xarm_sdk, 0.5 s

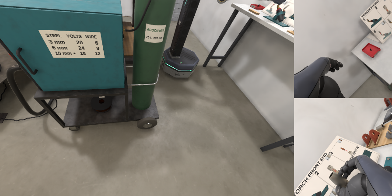R 570 -326 1056, 86 51 1, 51 -86 -2, 21, tips 15 28 124, 24 64 126, 6 64 126, -10 43 56, -22 42 51. L 440 203 1231, 0 0 -100, -99 17 0, 96, tips 15 12 123, 21 -106 124, 4 -106 125, -13 -107 122, -28 -104 102. Base. Camera -824 -1504 1193, 17 60 -78, 98 -13 12
right.set_servo_cartesian([570.0, -325.8, 1056.2, -60.8, -88.7, -88.8])
right.set_gripper_position(190)
right.move_thumb(14.6, 27.6, 124.3)
right.move_index(23.8, 63.8, 125.5)
right.move_middle(6.2, 64.3, 125.7)
right.move_ring(-10.3, 42.7, 55.9)
right.move_little(-22.2, 42.4, 50.8)
left.set_servo_cartesian([439.7, 202.5, 1231.0, 180.0, -0.2, -99.6])
left.set_gripper_position(850)
left.move_thumb(15.0, 12.0, 123.1)
left.move_index(21.1, -105.7, 124.2)
left.move_middle(4.0, -106.2, 125.3)
left.move_ring(-12.5, -106.9, 121.5)
left.move_little(-28.1, -104.4, 102.2)
base.move(0.0, 0.0, 0.0)

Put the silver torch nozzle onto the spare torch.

right.set_servo_cartesian([569.5, -325.1, 1051.3, -74.7, -88.6, -74.9])
right.set_gripper_position(62)
right.move_thumb(15.9, 38.1, 121.7)
right.move_index(22.9, 58.9, 124.3)
right.move_middle(6.5, 59.4, 124.2)
right.move_ring(-10.4, 43.0, 55.9)
right.move_little(-21.6, 41.9, 51.1)
base.move(-0.1, 0.0, 0.0)
